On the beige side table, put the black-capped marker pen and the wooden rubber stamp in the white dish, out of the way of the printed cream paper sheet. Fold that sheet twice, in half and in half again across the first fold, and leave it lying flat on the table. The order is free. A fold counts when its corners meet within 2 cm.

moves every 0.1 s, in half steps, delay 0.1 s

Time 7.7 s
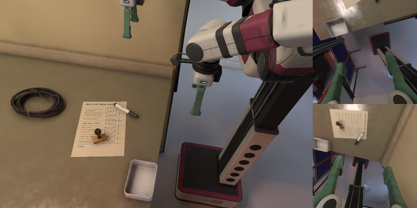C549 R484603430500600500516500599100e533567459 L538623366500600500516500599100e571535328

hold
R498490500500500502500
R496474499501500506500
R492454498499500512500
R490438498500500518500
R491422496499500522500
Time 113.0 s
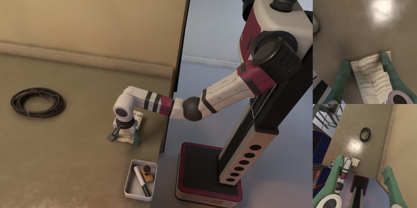C549 R485546427449586498511509599100e549537457 L480702377498600500404498527076e542645375

hold
L506508499502500500489
L506508499
L504508501500500500490
L502510500
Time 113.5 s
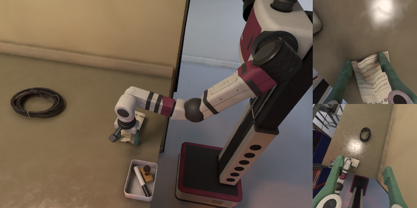C549 R486545427449586498511509599100e549537457 L482702376498600501404498528064e543646375

L502510500500500500494
hold
L502510500502498500494
L502510498
L502510500500500500490
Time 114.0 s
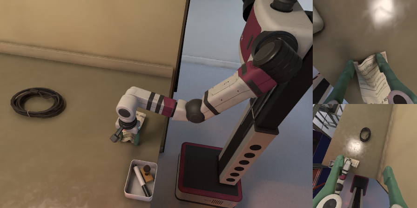C549 R486546427449586498511509599100e549537457 L483702376498600501404498527053e544647375

hold
L500510500500500500504
hold
hold
L498510500
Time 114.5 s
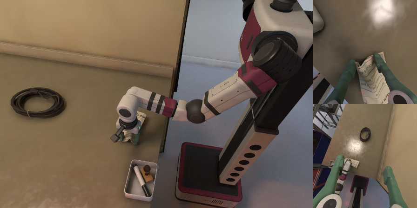C549 R485546427449586498511509599100e549537457 L483702376497600501404497528045e545648375

hold
hold
R500500498
hold
hold
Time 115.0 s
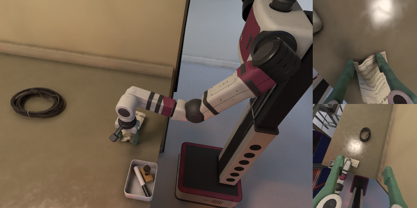C549 R485546427449586498511509599100e549537457 L482702376497600501404497528053e544647375

R498500498 L509496498
L509484498
L502472498
L500468500
L500468502
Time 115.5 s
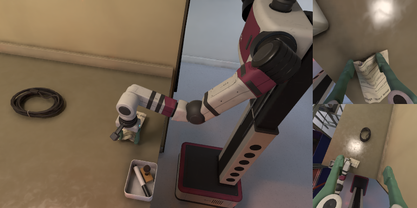C549 R485546426449586498511509599100e550536457 L483697376498600501404498527054e545648374

L499468504500500498490
L501472515500500498490
L504478528500500500490
L507484542
R502500500 L507488553500500500490
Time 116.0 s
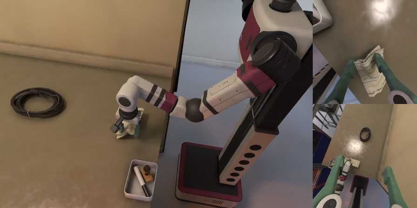C549 R485546427449586498511509599100e549537457 L483690380498600501404498527044e544647376

L508492559500500500490
L510494559500500498490
L508494557
L507492555500500500500
L507494544
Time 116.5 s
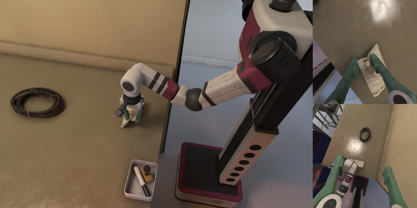C549 R485546427449586498511509599100e549537457 L486688396498600501404498527030e545646387

L507496532
L504498517
L501500506
hold
hold
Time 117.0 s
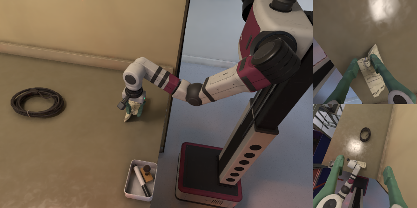C549 R485546427449586498511509599100e549537457 L487687402498600501404498527030e547645393

L496502479502500502500
L494504460501500506500
L492506449502500509500
L490506443502500509500
L491508439502500509500
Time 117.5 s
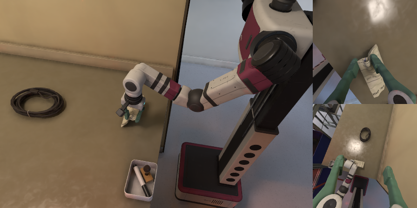C549 R485546427449586498511509599100e549537457 L485688393493600502404493527030e547647388

L492510441502500509500
L498514451504500511500
L503516460505500515500
L508520465504500517500
L511524470504500517500
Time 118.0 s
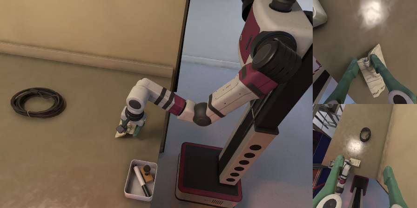C549 R485546427449586498511509599100e549537457 L484692379482598506405481527030e552652375

L511524478504500517500
L509524488504500517500
L507522495503500515500
L508520500503500513528
hold
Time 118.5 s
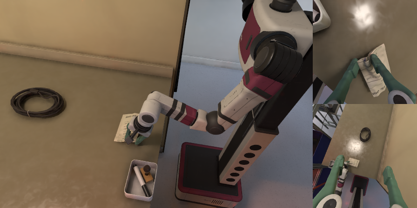C549 R485546426449586498511509599100e549537457 L487698375468594510410466526030e564657371

hold
hold
hold
hold
hold
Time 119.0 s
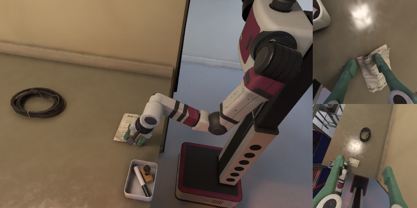C549 R485546427449586498511509599100e549537457 L487699375466593510410464526050e566658371

hold
L505502497
L511488496
L515472495
L515462495
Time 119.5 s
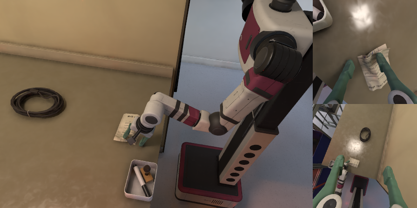C549 R485546427449586498511509599100e549537457 L488697375466593510410464526058e566658370

L513458497
L511454498
L505452503
L499460524498500491500
L494474546496500483500
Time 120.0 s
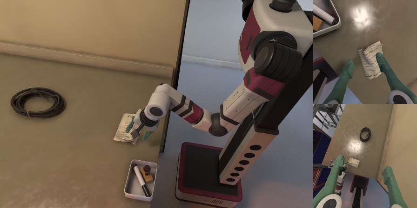C549 R485546426449586498511509599100e549537457 L491684375466594510410465525058e566658369

L490494563493500476500
L488506573491500474500
L489510578492500472500
L490510574493500474500
L494506558494500480500
